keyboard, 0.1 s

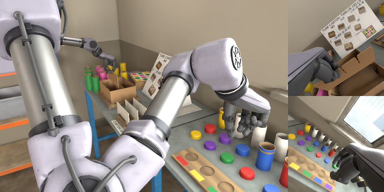R 219 301 454, 0 100 1, 89 -1 45, 21, tips 15 29 124, 22 65 125, 5 65 125, -11 40 66, -27 37 60. L -225 408 1343, 8 100 2, -91 8 -41, 0, tips 15 -40 124, 21 -53 126, 5 -53 125, -12 -43 56, -28 -40 51. Base. Camera 1374, -2 40 92, 100 4 0

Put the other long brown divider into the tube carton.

R> x1 L> a1
